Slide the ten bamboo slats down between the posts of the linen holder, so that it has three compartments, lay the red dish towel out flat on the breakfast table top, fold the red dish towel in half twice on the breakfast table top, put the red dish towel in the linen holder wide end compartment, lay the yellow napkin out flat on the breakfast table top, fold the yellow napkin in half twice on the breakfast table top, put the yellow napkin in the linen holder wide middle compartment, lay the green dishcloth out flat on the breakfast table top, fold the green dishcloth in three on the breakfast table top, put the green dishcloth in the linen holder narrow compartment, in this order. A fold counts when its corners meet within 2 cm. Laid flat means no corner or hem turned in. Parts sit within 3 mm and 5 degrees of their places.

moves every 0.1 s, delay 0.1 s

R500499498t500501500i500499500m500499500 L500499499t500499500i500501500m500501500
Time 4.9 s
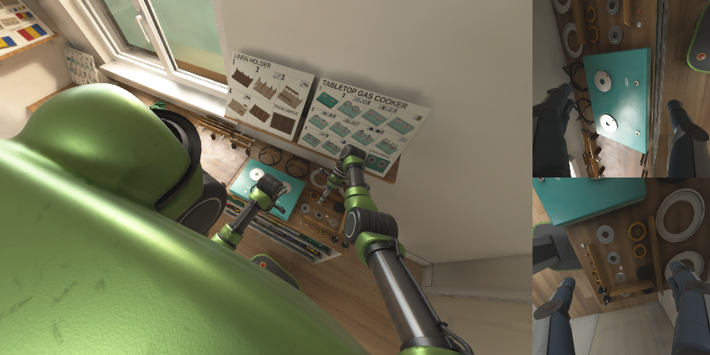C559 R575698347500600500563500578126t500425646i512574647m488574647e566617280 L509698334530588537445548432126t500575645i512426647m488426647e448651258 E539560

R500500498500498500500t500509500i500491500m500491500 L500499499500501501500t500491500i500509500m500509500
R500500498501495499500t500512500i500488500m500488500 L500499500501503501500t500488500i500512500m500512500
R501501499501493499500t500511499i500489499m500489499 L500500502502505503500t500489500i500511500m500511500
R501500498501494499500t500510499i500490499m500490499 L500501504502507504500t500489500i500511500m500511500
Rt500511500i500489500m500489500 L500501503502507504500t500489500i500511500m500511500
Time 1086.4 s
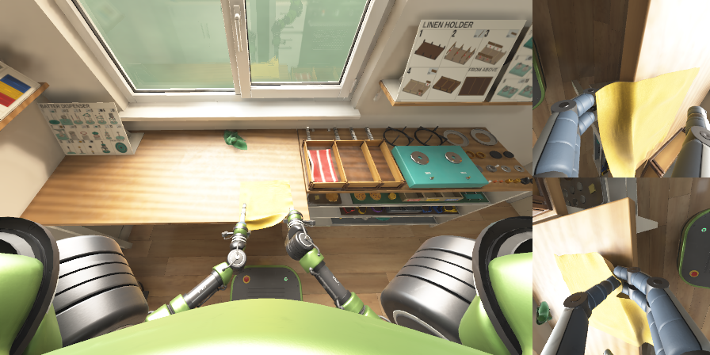C558 R527702322500590543499543410000t500493645i512499646m488500646e578645214 L473716318505581558496442581101t500597633i512479647m488479647e414645217 E500558

L500480500498500505500
L500483501
L500487502499500503500
L500492502
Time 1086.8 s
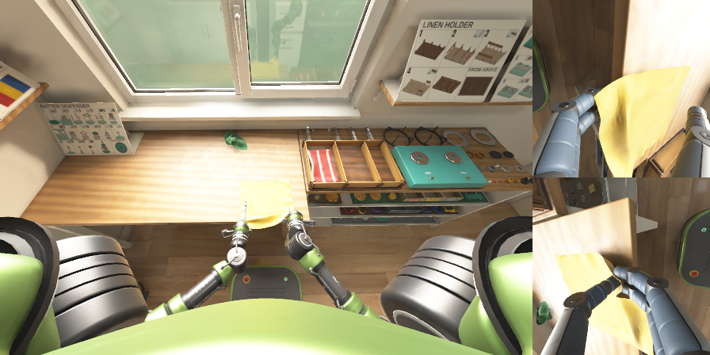C558 R527702322500590543499543410000t500493645i512499646m488500646e578645214 L473710318501583556499444583101t500597633i512479647m488479647e412645217 E500558

hold
hold
L500499500
hold
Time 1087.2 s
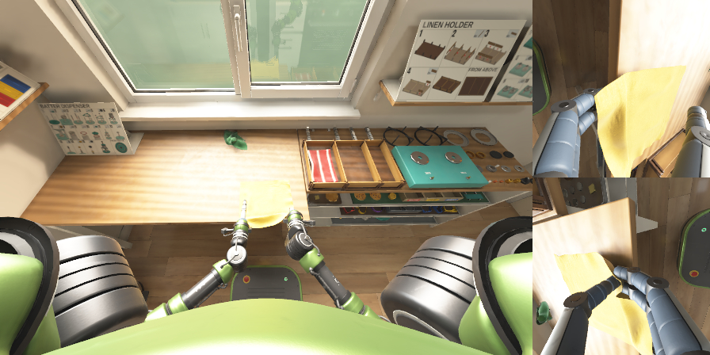C558 R527702322500590543499543410000t500493645i512499646m488500646e578645214 L473708319500583556500444583101t500597633i512479647m488479647e413645217 E500558

hold
Lt500484511i500501500m500501500
Lt500483510
Lt500480511
Lt500468512i500501500m500501500
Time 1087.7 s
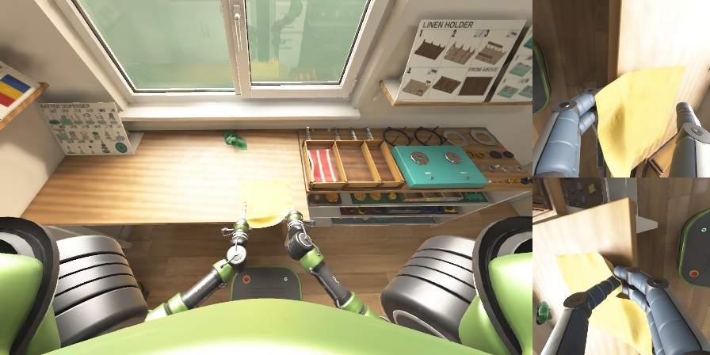C558 R527702322500590543499543410000t500493645i512499646m488500646e578645214 L473708319500583556500444583086t500582642i512480647m488480647e413645217 E500558

Lt500467509
Lt500467506
Lt500467501
Lt500467498
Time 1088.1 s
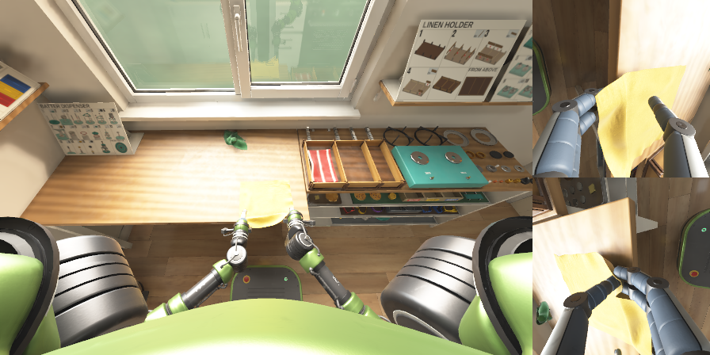C558 R527702322500590543499543410000t500493645i512499646m488500646e578645214 L473708319500583556500444583047t500544653i512480647m488480647e413645217 E500558

Lt500469494
Lt500477493
Lt500484492
Lt500491494
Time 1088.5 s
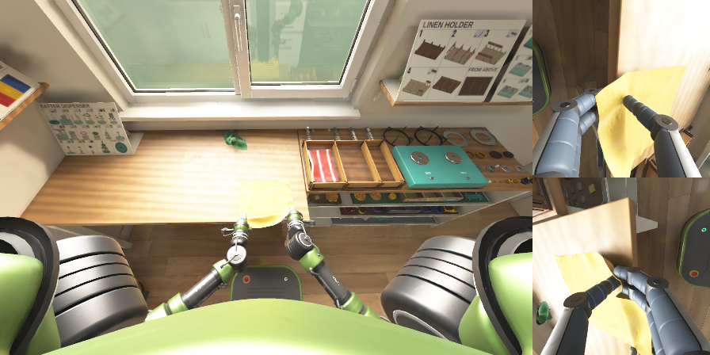C558 R527702322500590543499543410000t500493645i512499646m488500646e578645214 L473708319500583556500444583011t500508647i512480647m488480647e413645217 E500558

hold
hold
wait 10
L500501494t500502504i500505500m500505500
L500502490
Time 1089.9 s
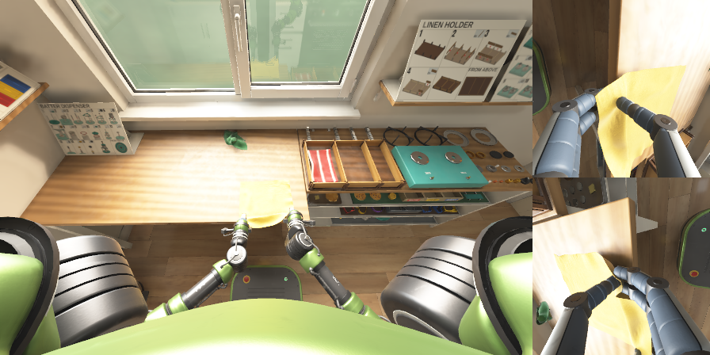C558 R527702322500590543499543410000t500493645i512499646m488500646e578645214 L473708319500583556500444583004t500502642i512480647m488480647e413645217 E500558

L500502489t500500503i500506500m500505500
Lt500498501i500506500m500505500
Li500506500m500505500
Li500506500m500506500
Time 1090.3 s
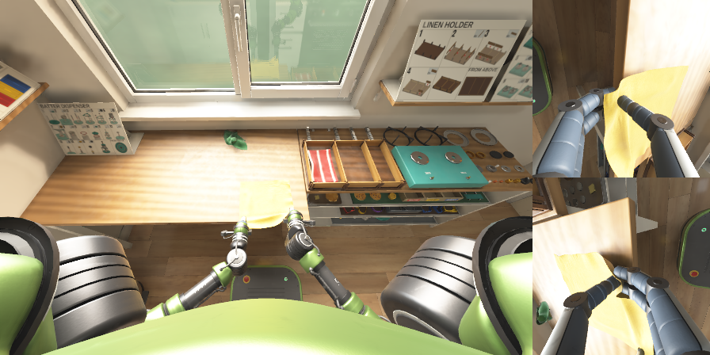C558 R527702322500590543499543410000t500493645i512499646m488500646e578645214 L473709316500583556500444583000t500503646i512487647m488486647e410644218 E500558

Lt500498499i500507499m500506499
Li500508499m500507499
Li500508499m500507499
Li500508499m500507499
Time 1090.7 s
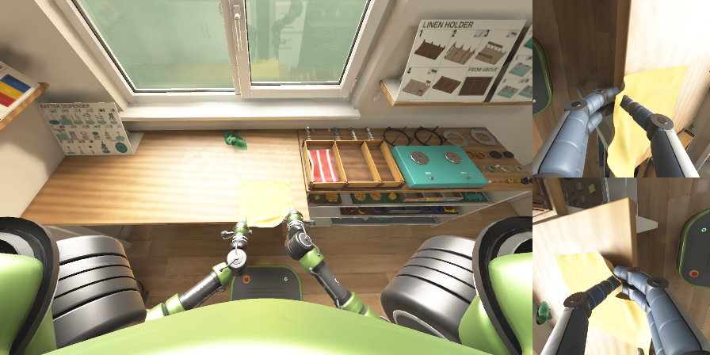C558 R527702322500590543499543410000t500493645i512499646m488500646e578645214 L473709316500583556500444583000t500505647i512490648m488489648e410644218 E500558

Li500504498m500508499
Lm500509499
Li500506498m500504498
Lt500484492i500515494m500512494
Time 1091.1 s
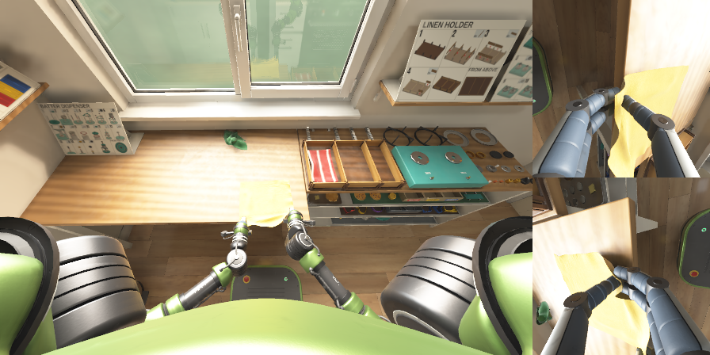C558 R527702322500590543499543410000t500493645i512499646m488500646e578645214 L473709316500583556500444583000t500507648i512491648m488492649e410644218 E500558

Lt500473484i500523489m500520489
Lt500466477i500528484m500526485
hold
L500499501499500500500t500470479
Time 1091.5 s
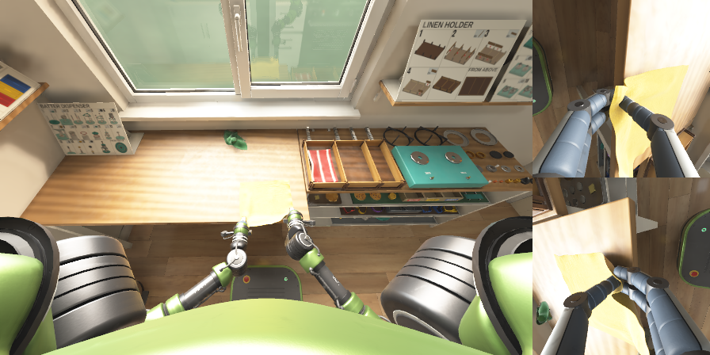C558 R527702322500590543499543410000t500493645i512499646m488500646e578645214 L473709316500583556500444583000t500504646i512494647m488494647e410644218 E500558

L498495505497500500500
L496490509494500500500
L494486512492500500500
L493484514491500500500
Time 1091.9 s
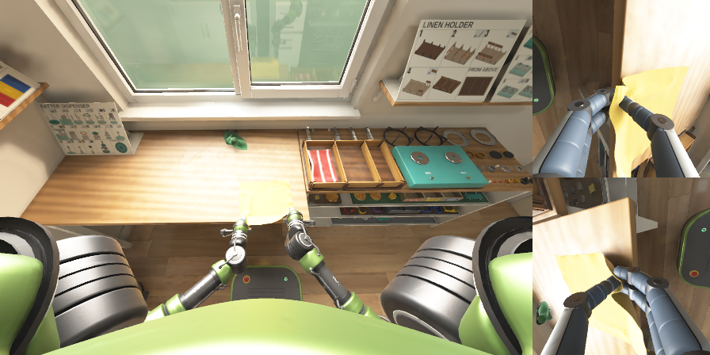C558 R527702322500590543499543410000t500493645i512499646m488500646e578645214 L472707317500585553500447585000t500503646i512494647m488494647e412644217 E500558

L493484514491500500500
L494485514491500500500
L496489510
L498493506
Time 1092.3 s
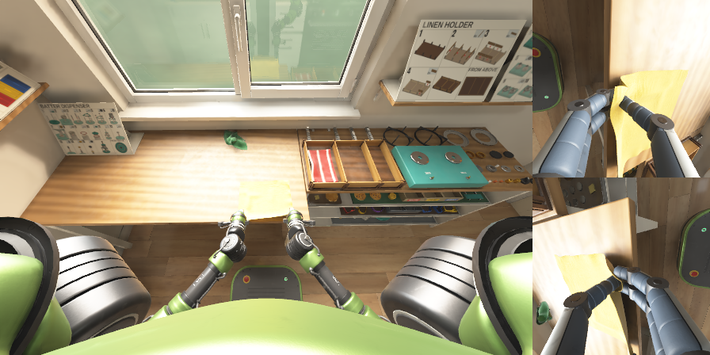C558 R527702322500590543499543410000t500493645i512499646m488500646e578645214 L470703321500590544500456590000t500503646i512494647m488494647e418645213 E500558

hold
hold
hold
hold
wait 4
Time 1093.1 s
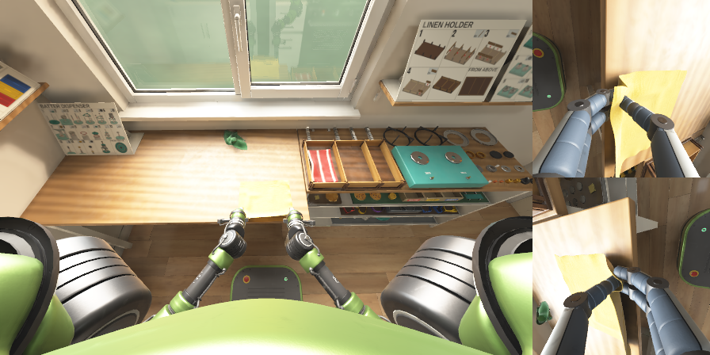C558 R527702322500590543500543410000t500493645i512499646m488500646e578645214 L470701322500591542500458591000t500503646i512494647m488494647e420646213 E500558

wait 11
R500496504497500500500 L500498503497500500500
R499493509494501500500 L500496507494499500500
R498489516490502500500 L500492514490498499500
R497487522486502500500 L501489520486498499500
R496487526484502500500 L501488524484498499500
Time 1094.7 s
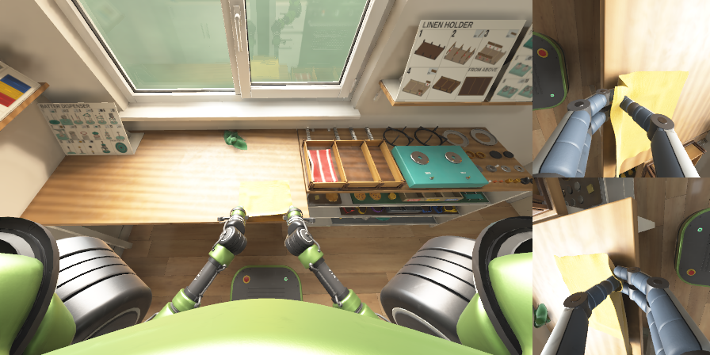C558 R527701324500592538499538408000t500493645i512499646m488500646e575647215 L470701324499593538499462593000t500503646i512494647m488494647e423647215 E500558

R497489528483502501500 L501489526483499500500i500526486
R498492530482501501500 L501491528483499500500
R499494532482501501500 L501492529482499500500
R500496534482500500500 L501493530482500500500
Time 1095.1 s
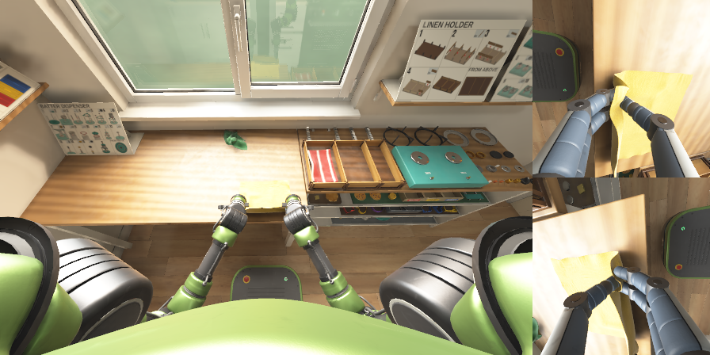C558 R526698332501598521496521402000t500493645i512499646m488500646e564652226 L470698331499598521497479598000t500503646i512494647m488494647e433652225 E500558

R500498534483500500500 L501495530482500500500
R500498534483500501500 L501496530483500499500
R500498532483500501500 L501498530483500499500
R500498530484500501500 L499500529484500499500
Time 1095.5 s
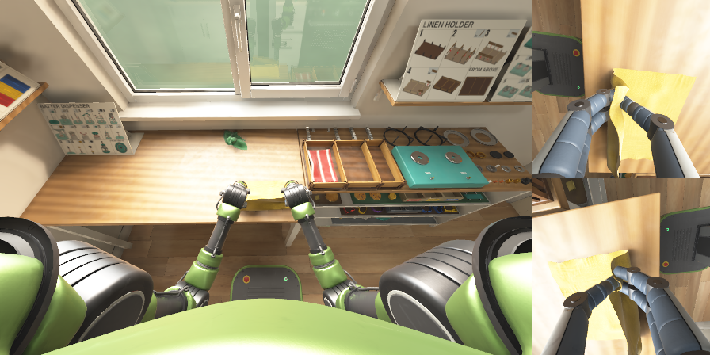C558 R526697342500600502496502400000t500493645i512499646m488500646e555654243 L470696340500600502497498600000t500503646i512494647m488494647e442654242 E500558

R501501527486500501500i500479487 L499503527486500500500
R501506526487500500500 L498507525487500500500
R501510525488500500500 L498510524487500500500
R500512523488500500500 L498511523488500500500
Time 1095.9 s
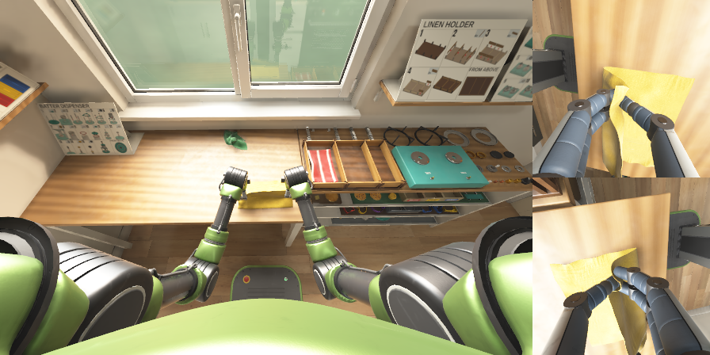C558 R526698350499599485496485401000t500493645i512499646m488500646e550653259 L470697349500599485497515599000t500503646i512494647m488494647e447653258 E500558

R500512521489500501500 L498512522489500499500
R500511519490500501500 L499511520490500500500
R501510518492500501500 L500511517492500500500
R501509517493500500500 L501510516493500500500
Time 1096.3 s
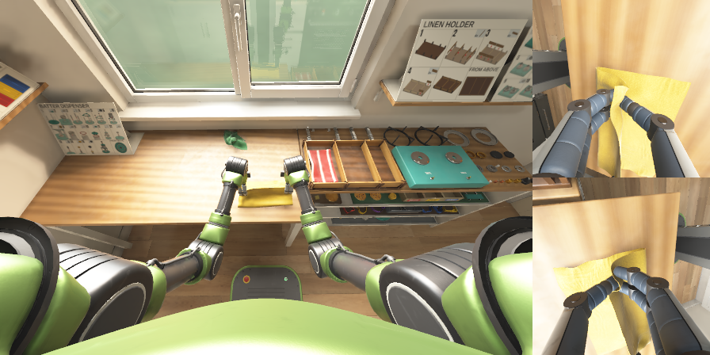C558 R526702357499596472496472404000t500493645i512499646m488499646e547650272 L469701356501596472497528596000t500503646i512494647m488494647e449651270 E500558

R502509515493500500500 L501509514494500500500
R501507512494500500500 L501508512494500499500
R501506509 L501506508
R500503505498500500500 L500504505497500500500
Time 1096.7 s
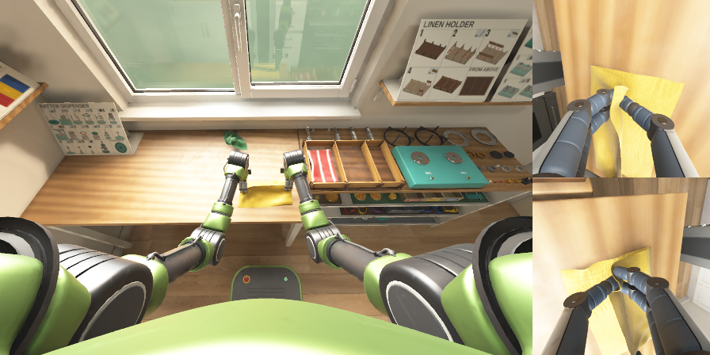C558 R527705362498594465496465407000t500493645i512499645m488499646e546647281 L470704360501594465497535593000t500503646i512494647m488494647e451648279 E500558

L500502502499500500500
L500500500
hold
hold
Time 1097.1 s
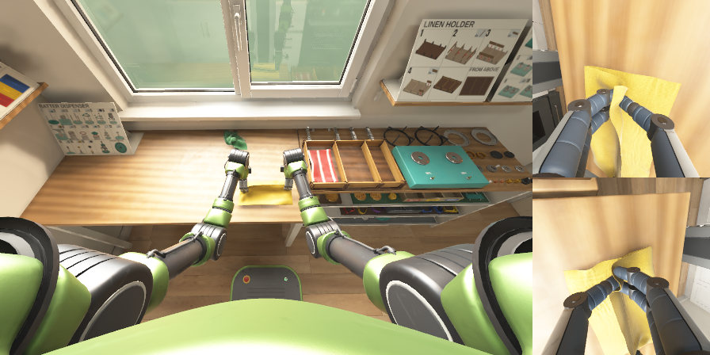C558 R527706364498593463496463407000t500493645i512499645m488499646e545646283 L470706362501593462497538593000t500503646i512494647m488494647e451646282 E500558

hold
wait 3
R500500501 L499500502
R500501504 L499502506
R499502508 L498503509
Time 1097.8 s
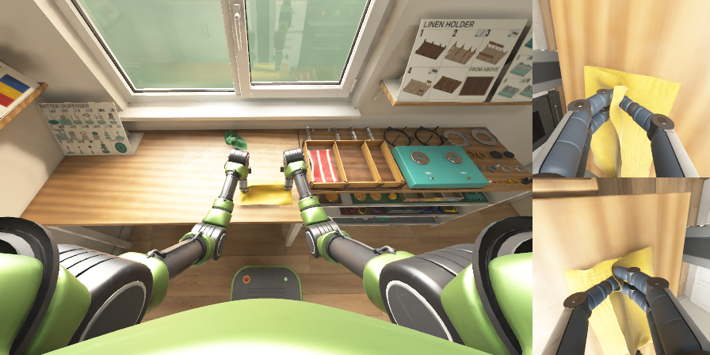C558 R527706364498593463496463407000t500493645i512499645m488499646e545646283 L470706362501593462497538593000t500503646i512494647m488494647e451646282 E500558

R499502509 L497503510
R498502510 L497503511
R498502510 L498503511
R498502510 L498503511
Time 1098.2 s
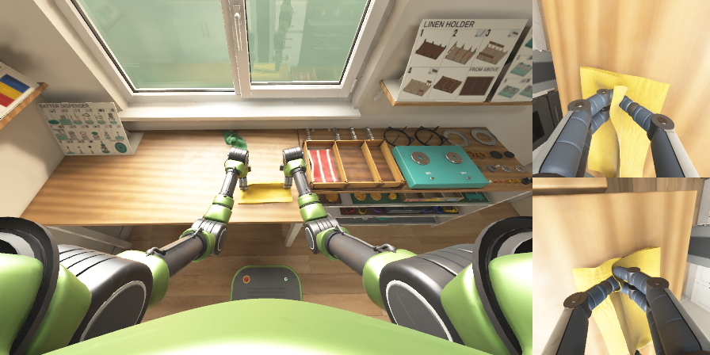C558 R526707367498593463496463407000t500493645i512499645m488499646e545644286 L469707365501593462497538593000t500504646i512494647m488494647e452645285 E500558

R498502509 L498502510
R499502506 L498501508
hold
hold
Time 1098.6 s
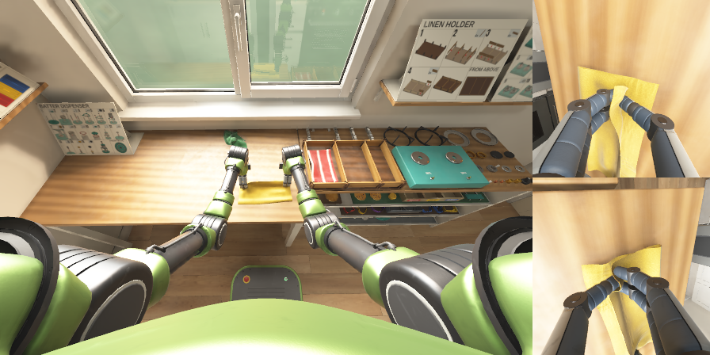C558 R525707370498593463496463407000t500493645i512499645m488499646e544643289 L469708369501593462497538593000t500504646i512494647m488494647e452643288 E500558

hold
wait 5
R500499499502500500500t500525484i500482489m500481488 L500499499502500500500t500473481i500523487m500521488
R500499500504500500500t500509493i500498496m500497495 L500498500504500500500t500491492i500507495m500506495
R500498501508500500500t500488499i500515500m500518500 L500498501508500500500t500514499i500487499m500487499
